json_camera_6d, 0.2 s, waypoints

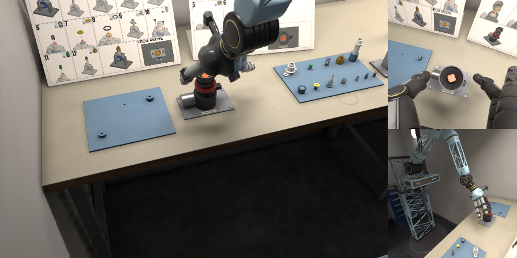R 35 -153 932, -27 14 95, 88 -36 30, 100, tips 0 -63 176, 30 122 160, 0 60 178, -30 123 159. Base. Camera 693, 0 -69 -73
{"arm": {"position": [0.035, -0.153, 0.932], "rotation": [-0.382, -0.924, 0.029, 0.885, -0.356, 0.300], "gripper": 0.100, "thumb": [0.000, -0.063, 0.176], "index": [0.030, 0.122, 0.160], "middle": [0.000, 0.060, 0.178], "ring": [-0.030, 0.123, 0.159]}, "base": [0.000, 0.000, 0.000]}

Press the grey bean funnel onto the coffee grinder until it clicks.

{"arm": {"position": [0.040, -0.172, 0.898], "rotation": [-0.385, -0.922, 0.024, 0.885, -0.362, 0.294], "gripper": 0.101, "thumb": [0.000, -0.064, 0.176], "index": [0.030, 0.124, 0.157], "middle": [0.000, 0.061, 0.178], "ring": [-0.030, 0.126, 0.156]}, "base": [0.000, 0.000, 0.000]}
